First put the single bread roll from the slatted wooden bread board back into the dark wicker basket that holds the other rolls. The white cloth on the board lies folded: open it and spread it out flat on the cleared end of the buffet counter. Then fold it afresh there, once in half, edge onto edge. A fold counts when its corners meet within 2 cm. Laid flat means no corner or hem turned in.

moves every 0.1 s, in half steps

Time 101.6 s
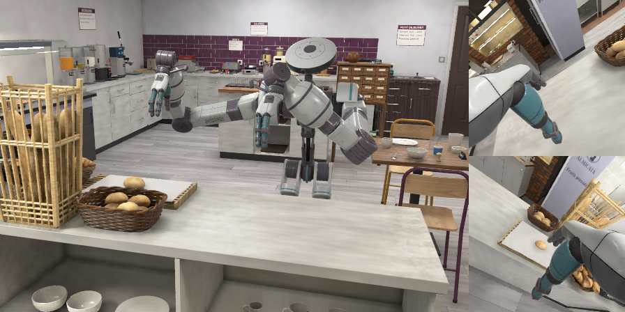C516 R418591770500600500475500403119t521486652i530630654m506630655e432621869 L528598662500600500525500597119t521514652i530370654m506370654e626613694

hold
R495510489t500503501i500497501m500496500
R488526472t500507501i500493501m500493500
R481546454t500510501i500490501m500490500
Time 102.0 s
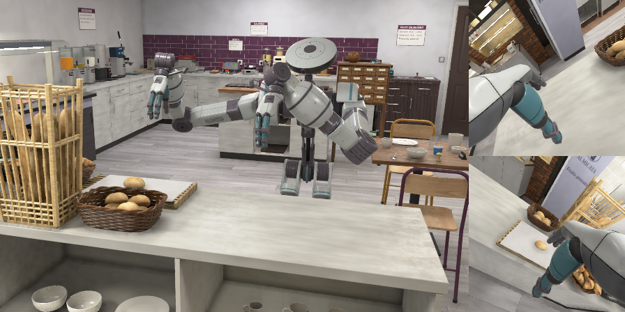C516 R417593768500600500475500403117t521489653i530626655m506627654e432621869 L529597662500600500525500597119t521514652i530370654m506370654e626613694

R474562437t500511500i500489500m500489500
R472572427t500510500i500490500m500489500
R470574423t500505501i500498500m500498500
R470574423t500516501i500491501m500494500
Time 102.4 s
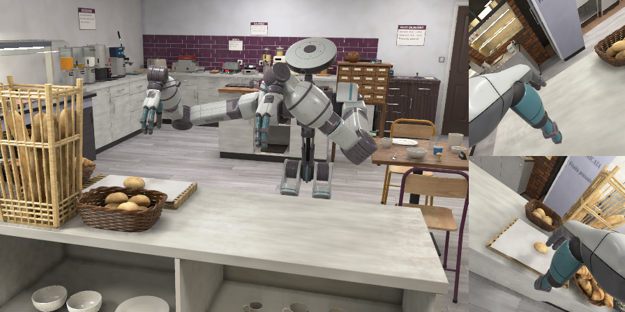C516 R411608753500600501475501403092t521502653i530614655m506615654e431618868 L528598662500600500525500597119t521514652i530370654m506370654e626613694

R470574423t500502500i500499500m500498500
R470576423t500506500i500496500m500497500
R470576423t501514499i500490500m500493500
R468574424t500496499i500501499m500499500
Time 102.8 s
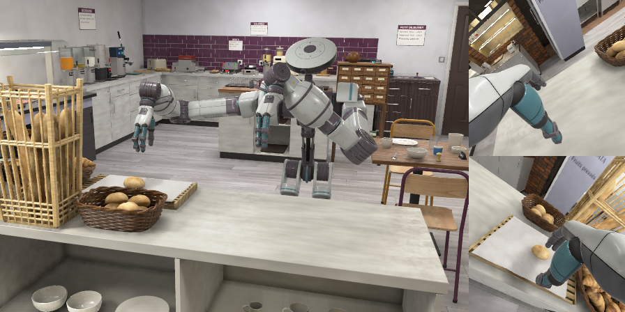C516 R404623737500600502475501403079t522511654i530609655m506611655e429610865 L528597662500600500525500597119t521514652i530370654m506370654e626613694

R468574424m500501500
R471572425496500500500
R470568428t500495500
R474558439e492402450
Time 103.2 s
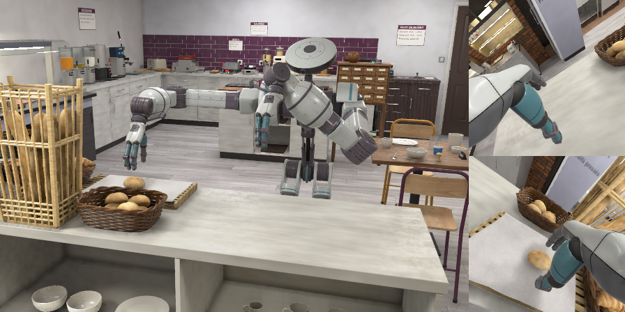C516 R397640719500600501475501403088t521504653i530612654m506612655e425589857 L528597662500600500525500597119t521514652i530370654m506370654e626613694

R482542455e497434454
R491526473e499470471
R495510489
hold
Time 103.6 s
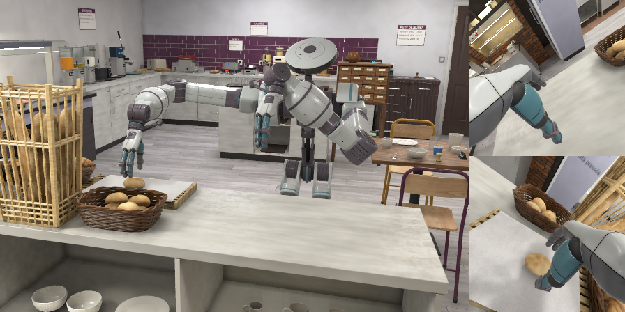C516 R395645714500600500475500403088t521504653i530612654m506612655e425579850 L528598662500600500525500597119t521514652i530370654m506370654e626613694

hold
R502502499500502500500
R501518497
R498536496
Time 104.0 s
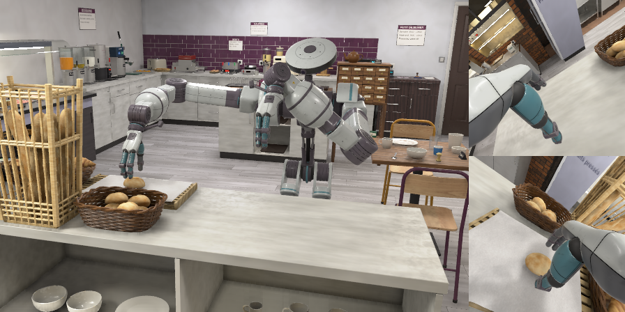C516 R395648714500600500475500403088t521504653i530612654m506612655e425579850 L529597662500600500525500597119t521514652i530370654m506370654e626613694

R498550496
R497552495
R498546496
R498536496
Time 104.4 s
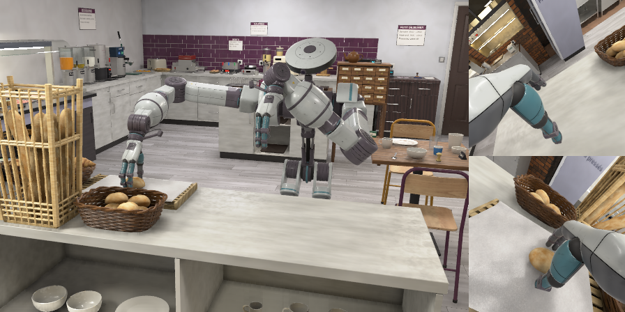C516 R395658713500600500475500403088t521504653i530612654m506612655e425577847 L528598662500600500525500597119t521514652i530370654m506370654e626613694

R499520498
hold
R501502502
Rt500502500i500497500m500498500
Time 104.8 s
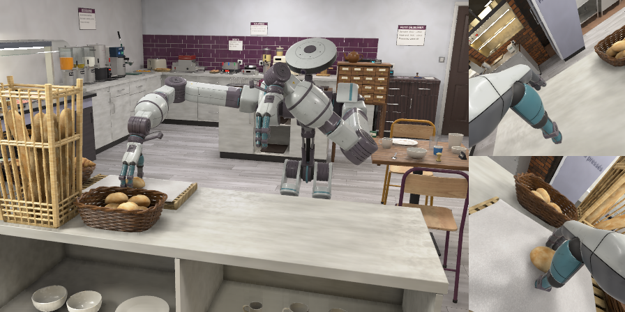C516 R395659713500600500475500403088t521504653i530612654m506612654e425577846 L528597662500600500525500597119t521514652i530370654m506370654e626613694

Rt500505500i500493500m500495500
hold
Rt500505500i500494500m500495500
R500502500t500504500i500494500m500495500
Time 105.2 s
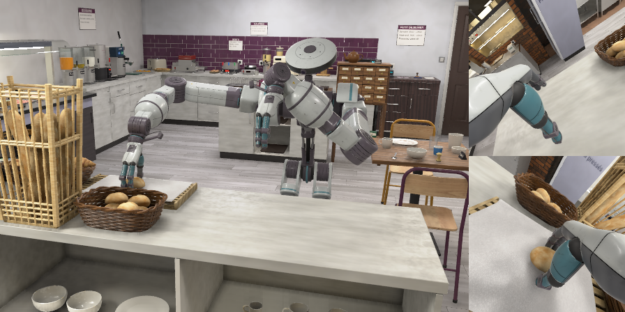C516 R395659713500600500475500403077t522509653i530604654m506608654e425578846 L528598662500600500525500597119t521514652i530370654m506370654e626613694

Rt500504500i500494500m500495500
Rt500504500i500494500m500495500
Rt500504500i500495500m500495500
Rt500504500i500495500m500495500
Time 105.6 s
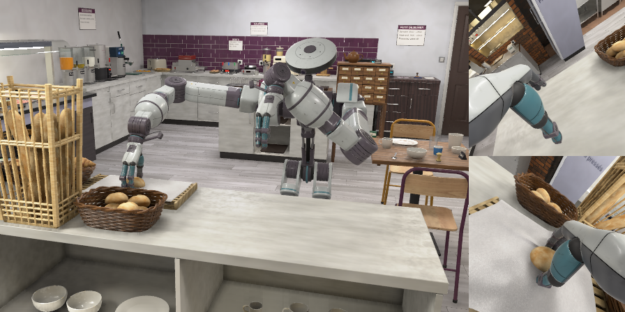C516 R395659713500600500475500403067t522513653i530597654m506602654e425577846 L528598662500600500525500597119t521514652i530370654m506370654e626613694

Rt500504500i500495500m500495500
Rt500505500i500496500m500495500
Ri500496500m500495500
Rt500505500i500496500m500495500
Rt499500500i500501500m500495500
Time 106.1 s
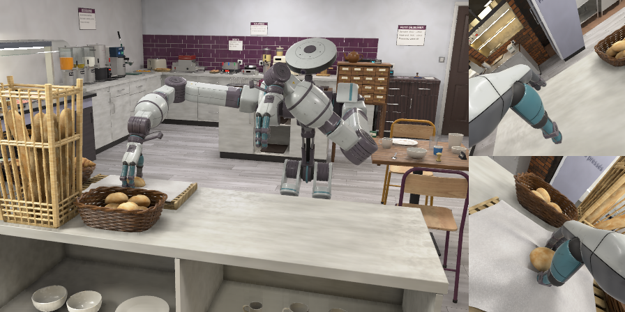C516 R395659713500600500475500403058t521516653i530593654m506596654e425577846 L528598662500600500525500597119t521514652i530370654m506370654e626613694

Rt500499500i500501500
Rm500495500
Rt500504500i500498500m500499500
Rt500508500i500496500m500498500
Rt501511499i500494499m500497499
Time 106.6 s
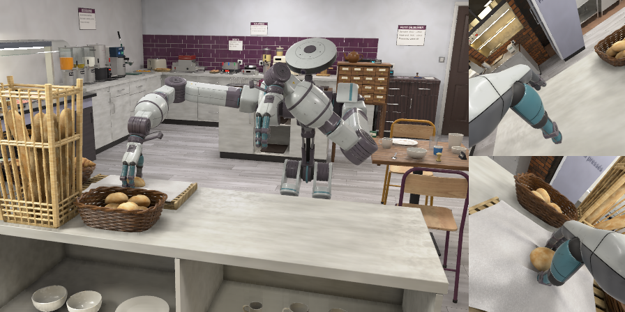C516 R395659713500600500475500403058t521517653i530594655m506596655e425577846 L528598662500600500525500597119t521514652i530370654m506370654e626613694

Rt501511499i500493499m500496499
Rm500495499
Rt501509499i500493499
hold
Rt501509499m500495499
hold
R500498500
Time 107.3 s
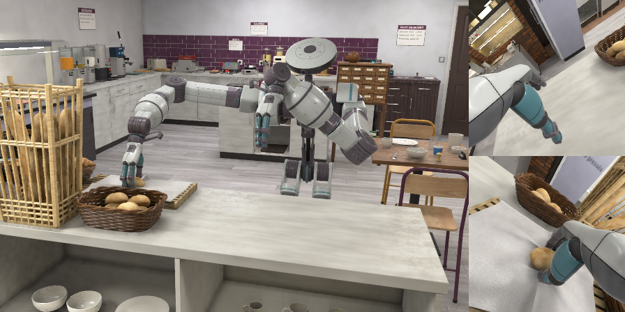C516 R395659713500600500475500403053t522520653i530592654m506596655e425577846 L528598662500600500525500597119t521514652i530370654m506370654e626613694

R500480496i500493499
R498456487t500509499m500495499
R495426478m500495499
R496412471
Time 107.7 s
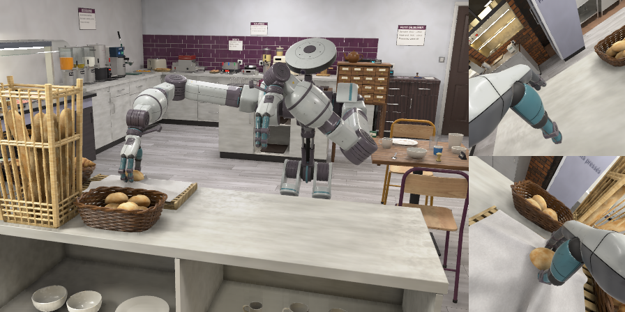C516 R394648710500600500475500403052t522520653i530591654m506595654e425574844 L528597662500600500525500597119t521514652i530370654m506370654e626613694

R492410454
R489422438
R483448419
R481474406
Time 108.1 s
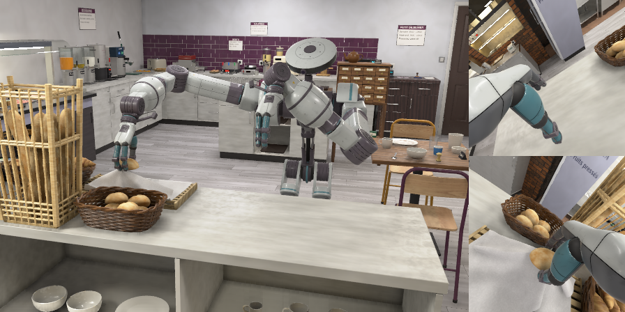C516 R391634695501600500475501403051t521521653i530590654m505594654e428562831 L528597662500600500525500597119t521514652i530370654m506370654e626613694

R481490397
R480498396
R481500397
R481500397497502504500
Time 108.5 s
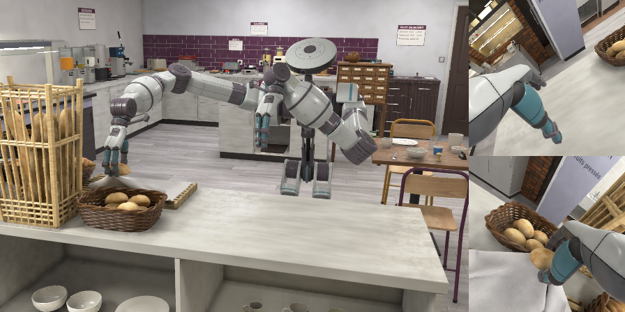C516 R388633676501600501475501403051t521521653i530590654m505594654e433559805 L528598662500600500525500597119t521514652i530370654m506370654e626613694

R480498396
R481500397
R481502406
R481502415
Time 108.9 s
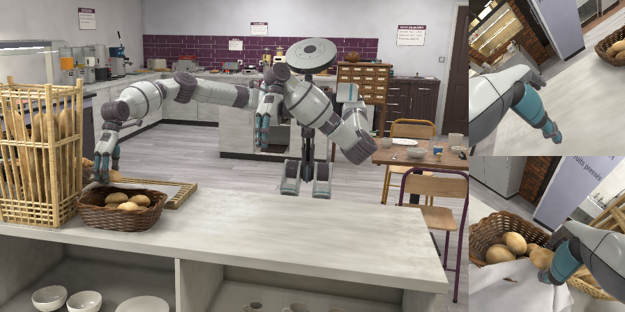C516 R385633655501600501475501403051t521521653i530590654m505594654e441566779 L528598662500600500525500597119t521514652i530370654m506370654e626613694

R485506431m500495499
R491518451
R491524464
R492530471t500509499i499495500
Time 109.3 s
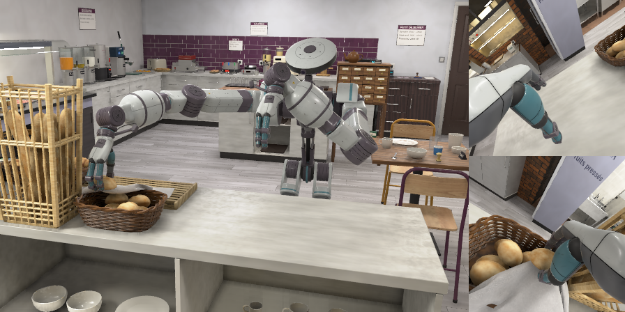C516 R382637642501600500474500403051t521521653i530590654m505594654e452579760 L528597662500600500525500597119t521514652i530370654m506370654e626613694

R494546480e553570437
R498562492e532562461
R497558499t500510499i500494499e512544485
R496546502m501495499e503528496
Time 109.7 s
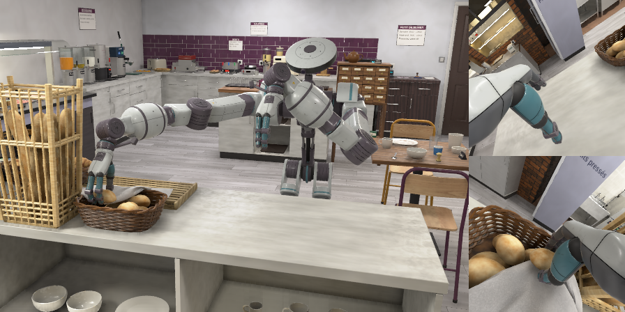C516 R382649640500600500474500403050t521521653i530589654m505594654e460592751 L528598662500600500525500597119t521514652i530370654m506370654e626613694

R498522501e499512498
Re501504497
hold
hold
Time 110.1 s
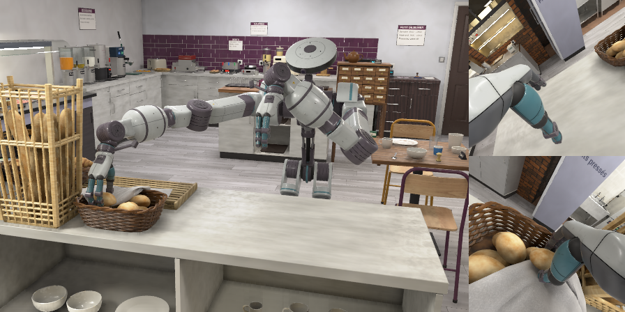C516 R382651641500600500474500403050t521521653i530589654m506594655e460593750 L528597662500600500525500597119t521514652i530370654m506370654e626613694

hold
hold
hold
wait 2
R500502500
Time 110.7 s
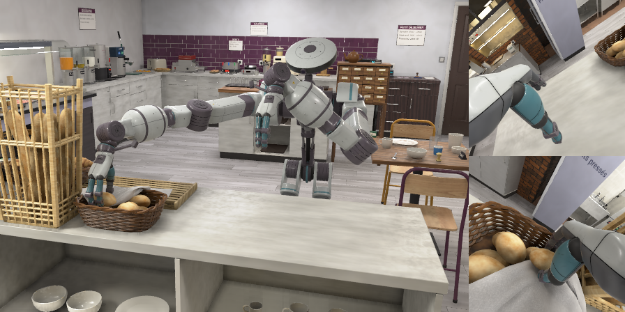C516 R382651641500600500474500403050t521521653i530589654m506594655e460593750 L528598662500600500525500597119t521514652i530370654m506370654e626613694

R500506500
R500510500e504508495
R500512500e506510495
R500498500e498498501
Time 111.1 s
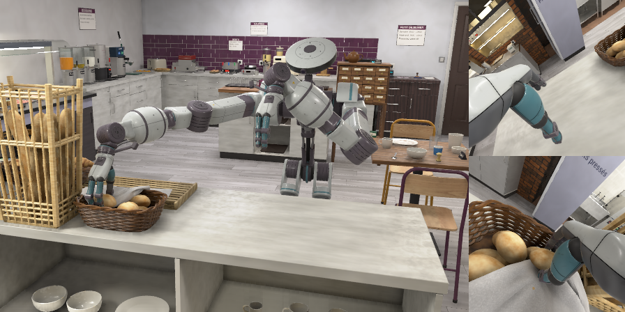C516 R382652640500600500474500403050t521521653i530589654m506594655e461594750 L528598662500600500525500597119t521514652i530370654m506370654e626613694

hold
hold
hold
hold
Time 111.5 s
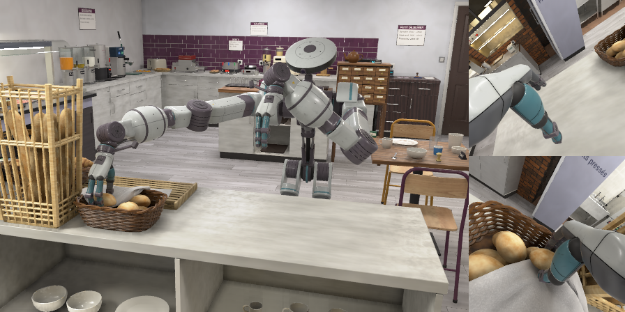C516 R382651641500600500474500403050t521521653i530589654m506594655e460594750 L528597662500600500525500597119t521514652i530370654m506370654e626613694

hold
hold
hold
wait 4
R499500498497500499500
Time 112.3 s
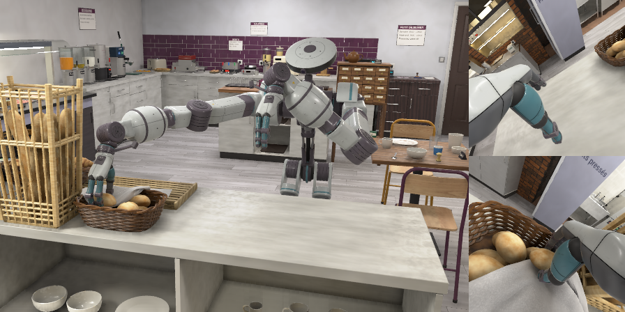C516 R382651640500600500474500403050t521521653i530589654m506594655e460594750 L528598662500600500525500597119t521514652i530370654m506370654e626613694

R498500496496500500500
R496502497
R496502497496498502500
R497504495496498502500
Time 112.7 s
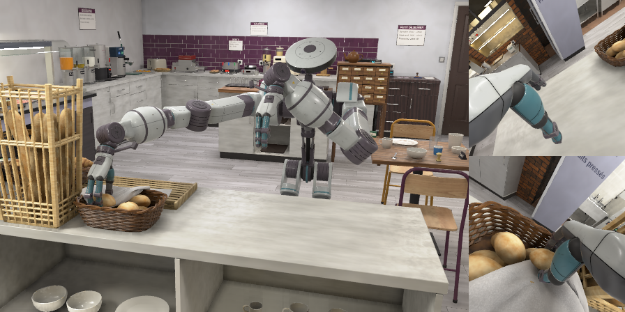C516 R381652640499600498475498403050t521521653i530589654m506594655e459594752 L528598662500600500525500597119t521514652i530370654m506370654e626613694

R497504495496500500500
R500506496496500500500
R497506499
R497508499
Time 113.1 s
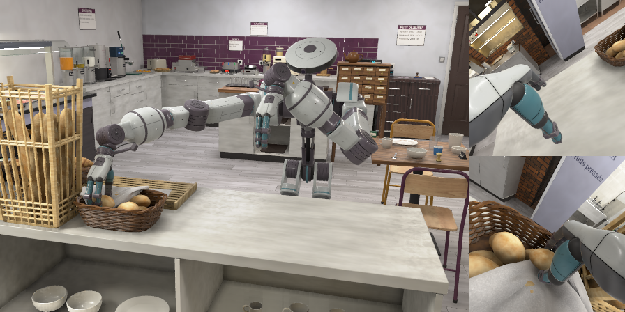C516 R381653639499600495475495403050t521521653i530589654m506594655e457594753 L528598662500600500525500597119t521514652i530370654m506370654e626613694

R501510497 L500500500
R503512496
R500512500e496504505
R499512503e500506500
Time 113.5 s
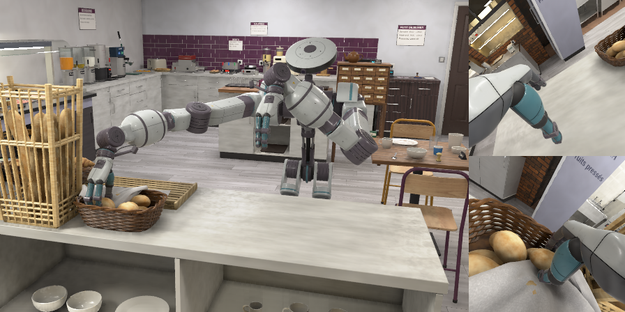C516 R381655638499600495475495403050t521521653i530589654m506594655e459596752 L528598662500600500525500597119t521514652i530370654m506370654e626613694

R496506502e511506490
R501502497
R499502498500500500500
hold
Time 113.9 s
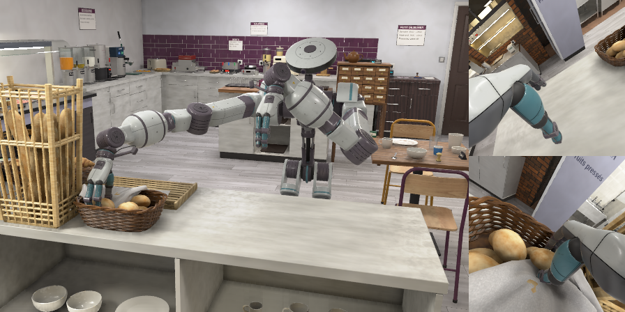C516 R381656639499600495475494403049t521521653i530588654m506594655e460597750 L529598662500600500525500597119t521514652i530370654m506370654e626613694

R500502500 L498500501
hold
L500500500
hold
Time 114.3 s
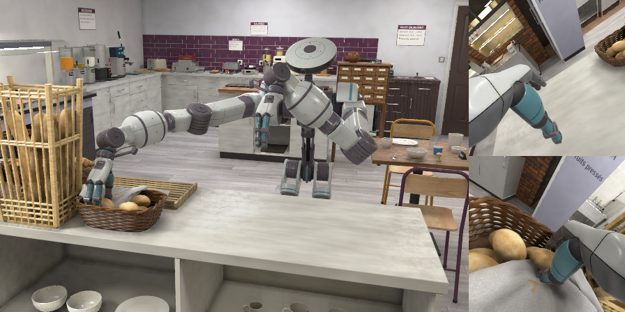C516 R381656639499600494475494403049t521521653i530588654m506594655e460597750 L528597662500600500525500597119t521514652i530370654m506370654e626613694

hold
hold
R500502500t501509499i500497499m500496499 Lt500497501i500503501m500503500
R501504497t500503500i500503500m500500499 Lt500494501i500507501m500507500
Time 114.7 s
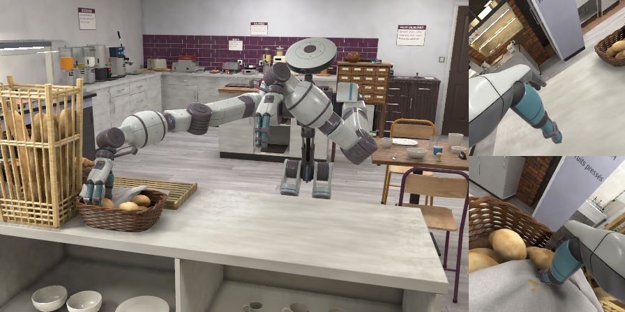C516 R381656639499600494475494403050t522521653i530589654m506594654e460597750 L528597662500600500525500597119t521512652i530372654m506371654e626613694

Rt500497500i500509500m500505500 Lt500490501i500510501m500510500
Rt500495500i500511500m500506500 Lt500489501i500510500m500511500
Rt500494500m500506500 Lt500489500i500509500m500511500
R498496501t500494500i500504500 L498500501t500489500i500510500m500511500
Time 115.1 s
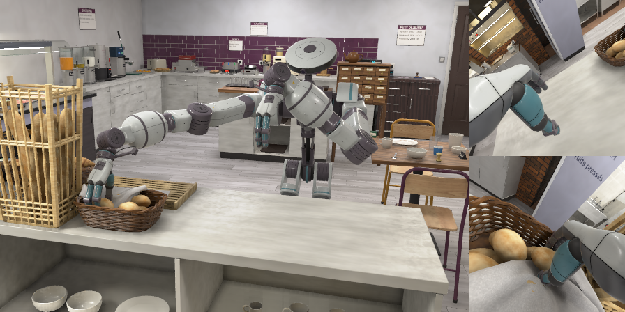C516 R381656638499600494475494403059t521518653i530599654m506597654e460597750 L528597662500600500525500597093t522498654i530385655m506385654e626613694

R498478501m500506500e489482510 L495504503500502500500t500490500i500511500m500511500e504494498
R496450502t500495500m500506500 L487506505500506500500t500490500i500511500m500511500e507488496
R496418506t500498500m500504500 L479510508500510500500t500489500i500510500m500511500e511480495
R499402516t500501500m500500501 L470516515500512500500t500490500i500510500m500511500e512474494
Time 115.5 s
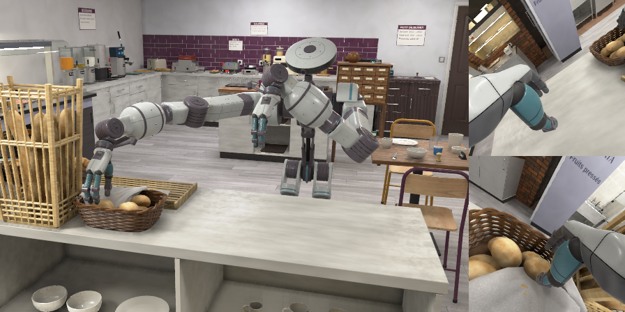C516 R380644639499600495475495403068t521513653i530600654m506603654e456590754 L525599663500600500530500595067t522486654i530399655m506399654e627611693

R495406539502498499500t500502500m500498500 L450526525500520500500t500491500i500511500m500511500e512462494
R487426563504496498500 L429534536500526500500t500491500i500511500m500511500e508450494
R481456582504494498500m500498500 L414542544501530502500t500491500i500511500m500511500e497444495
R478484590505494497500t500501500 L409546546501530502500t500491500i500511500m500512500e484462499
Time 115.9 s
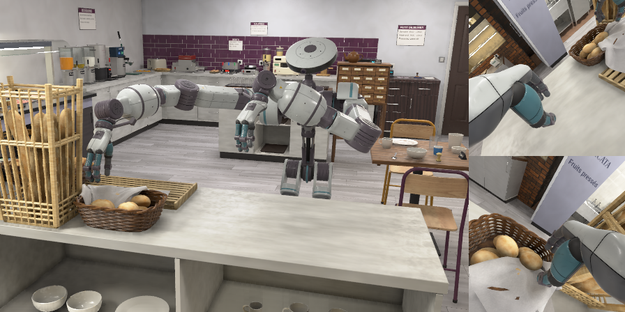C516 R378630653499600497478497403065t521515653i530600654m506601654e444574772 L510607671501600500547500588042t522475654i530412655m506412655e628600692

R474496590505494497500 L406544545501530502500t500490500i500511500m500512500e461492507
R473500583503494496500t500502500i500498500m500499500 L406544544501530502500t500489500i500506500m500510500e446516512
R470506578503494496500t500505500i500495500m500495500 L405548539502528504500t500489500i500506500m500505500e440524515
R467510571504496498500t500508500i500492500m500492500 L405548537500524504500t500498499i500504499
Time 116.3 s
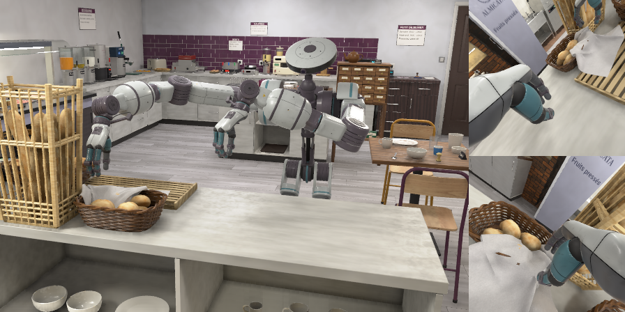C516 R372631670500600499482499402059t521518653i530597654m506598654e435571790 L490616680501600500564499576020t522463654i530422655m506423655e617601694

R464512561t500510500i500490500m500490500 L403546534499522503500t501490497i500512497m500505498
R461516556502498499500t500511500i500489500m500489500 L400548533501522502500t500498500i500502500m500501500e432498521
R457518553502496499500t500510500i500489500m500489500 L399548531501522502500t500497500i500501500m500501500e444464517
R457520551t500509500i500489500m500489500 L403546529499520503500t500490497i500505498m500503499e444442517
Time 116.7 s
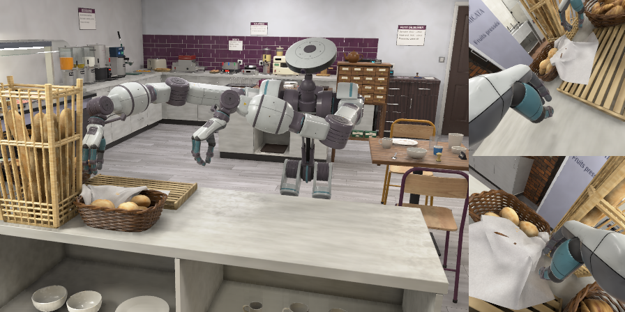C516 R364634683500600500484500401033t521530653i530584654m506584655e431573799 L469626687501600500576499565013t522459653i530426654m506425654e602599698

R457520551t500509500i500490500m500489500 L405546528499520503500t499500500i500498500m500499500e442438523
R458520550500498500500t500509500i500496500m500495500 L403548529499520503500t500497500i500501500m500501500e435440531
R460522550t500503500i500496500m500496500 L402548528499518503500t501494498i500503499m500502499e426464540
R463530546t500503500 L405552526499516503500t500502501i500498501m500499501e420504545
